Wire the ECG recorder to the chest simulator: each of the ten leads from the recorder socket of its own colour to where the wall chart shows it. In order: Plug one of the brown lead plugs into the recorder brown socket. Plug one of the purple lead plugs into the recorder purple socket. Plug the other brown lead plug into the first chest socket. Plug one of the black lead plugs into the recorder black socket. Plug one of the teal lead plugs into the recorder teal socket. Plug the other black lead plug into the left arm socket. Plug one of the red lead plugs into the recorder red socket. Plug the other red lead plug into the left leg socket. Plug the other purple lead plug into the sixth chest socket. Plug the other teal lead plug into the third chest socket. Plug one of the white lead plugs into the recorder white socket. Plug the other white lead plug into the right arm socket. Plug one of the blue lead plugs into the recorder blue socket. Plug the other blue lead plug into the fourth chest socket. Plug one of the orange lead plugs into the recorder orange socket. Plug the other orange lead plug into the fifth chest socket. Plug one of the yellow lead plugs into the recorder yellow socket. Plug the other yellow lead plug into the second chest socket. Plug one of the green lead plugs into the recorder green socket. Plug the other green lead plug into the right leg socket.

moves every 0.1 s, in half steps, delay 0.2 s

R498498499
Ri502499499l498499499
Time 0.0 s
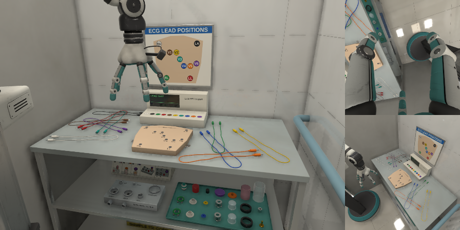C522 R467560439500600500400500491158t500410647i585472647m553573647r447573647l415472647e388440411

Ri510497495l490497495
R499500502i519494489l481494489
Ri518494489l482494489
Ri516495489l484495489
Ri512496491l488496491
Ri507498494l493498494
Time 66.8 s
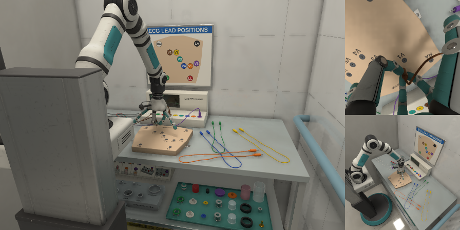C522 R473635547492600502524500597015t500491630i610464630m507513633r488518642l389464630e451494486

R500504497502500501500
R498508496502500504500
R497510495
R497510497500500503500
hold
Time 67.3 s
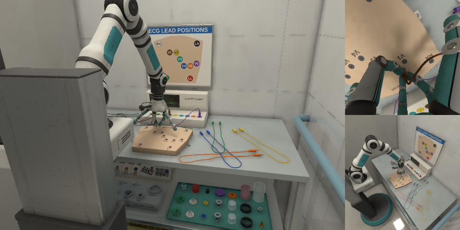C522 R472636547490599503524500597015t500491630i610464630m507513633r488518642l389464630e452495486

R498500499502500501500
R500498497
hold
hold
R497502500
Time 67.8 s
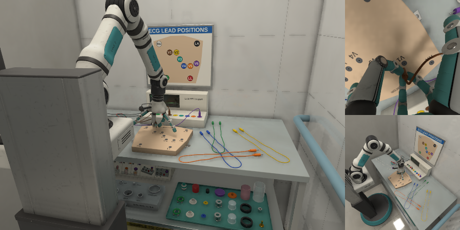C522 R472637547489599503524500597015t500491630i610464630m507513633r488518642l389464630e452495487

R493506499
R490508499
R490508499
R494508498
R498506496
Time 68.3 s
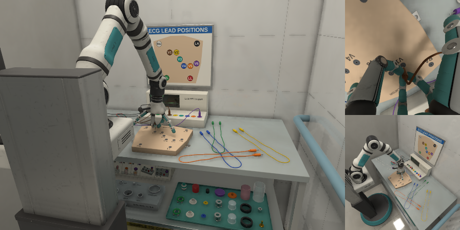C522 R470639547489599503524500597015t500491630i610464630m507513633r488518642l389464630e452496488

R500506497
R501506498
R501506498
R501506498
R500504497
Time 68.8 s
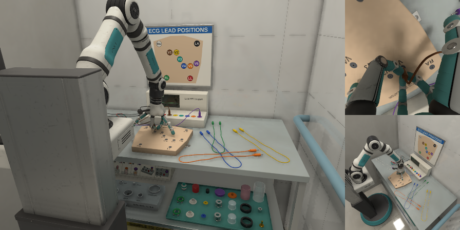C522 R470641547489599503524500597015t500491630i610464630m507513633r488518642l389464630e452497489

hold
hold
R503504497498500496500
R503504497498500490500
R501504498496500486500
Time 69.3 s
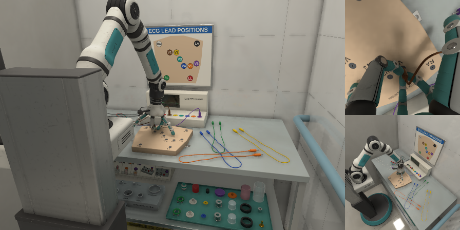C522 R470642547490599503524500597015t500491630i610464630m507514633r488518642l389464630e452498489

R501504498496500486500
R501504498498500490500
R501506498
R503504497500500497500
R503504497498500499500
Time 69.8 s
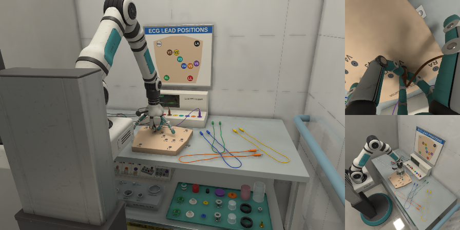C522 R470643547499600501524500597015t500491630i610464630m507513633r488518642l389464630e449498490

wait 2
R501502498t500506495m496490493l499500500
Rt500502499m498496498l499500500
R500494500t500499500i500501500m500500501l501500500
R499482502i500501500m501501500r499501499
R499472502t500499499i500499500l501500500
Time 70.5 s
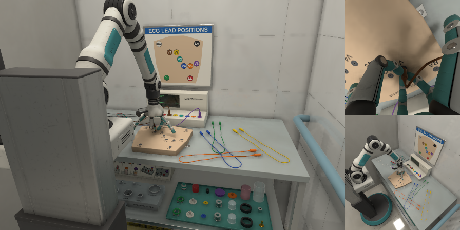C522 R470643547500600500524500597015t500490630i610464630m507514633r488518642l388463629e449498490

R499470502i501499499m501501499r499502499
R500480500t500498499m502502499r498503499
Rt500494501m503503500r498502497l498500499
Ri501500500m503501500r500500495l499500500
Rt500496502i500500501m502499500r502497494l500500501
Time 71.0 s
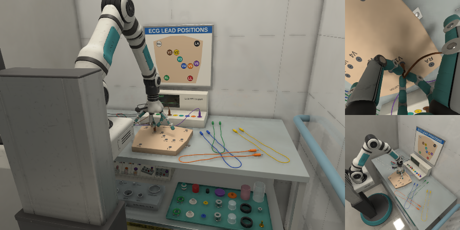C522 R470637548500600500524500597020t500488630i610464630m508515633r486520641l390464630e448495488

R500498497t500500502i502500499m500497500r506491495l498500499
Rt500503501m498495499r506491496
Rt500504501m497495500
Rt500505500m497496500r504495499
Rt500505500m497496500r503496500
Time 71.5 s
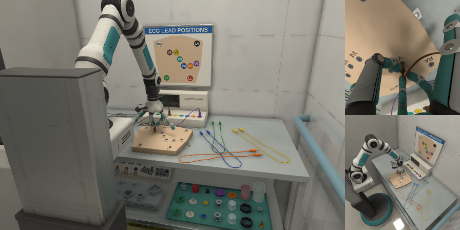C522 R470637548500600500524500597015t500485632i612463629m510513633r491512633l387464629e448495488

Rt500505500m497496500r503496500
Rt500505500m497496500r503495500
Rt500501500m496495499r501500499
Rt500501499m498498499r501499499
Rt500505496i498501502m496496496r504496496l502500502
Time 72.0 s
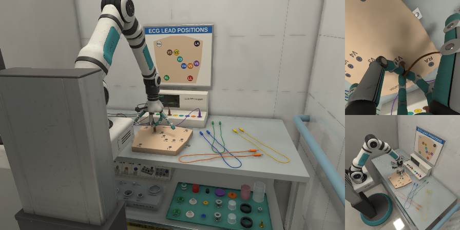C522 R470637548500600500524500597004t500491634i613463629m507508634r494508634l387464629e448495488

Rl504501503
R501502496i497501503l504501504
R501506498i496501503r503496497l505502504
R501510498t500506496i495501504m497496496l505501504
R503512497i495501504r504495496
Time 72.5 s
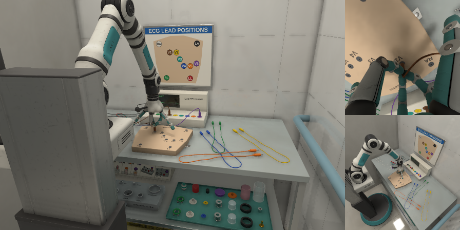C522 R470637548500600500524500597002t500491633i610464631m505507633r495507633l390464632e448495488

R501516496t500507496m496495496l504501503
R500518497t500507495i496501503m496495495l504501503
R500516497t500508495i496502503m496494495r504494495
R500516497i496502503m495494495r505493495l503501502
R500516497t500509495i496502503m495493495r505493495l503501502
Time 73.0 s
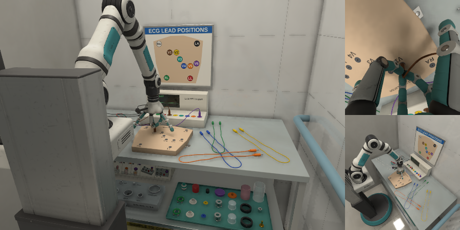C522 R470639548500600500524500597002t500491632i604466636m506507633r495507632l397466637e448496489

hold
R501512496t500510493i497501502m494493494r506492494l503501502
R501508496
R500504497t500511492i497501502m494492493r506491493l503501502
R500500497
Rt500512491i497501502m493491492r507490492l503501502
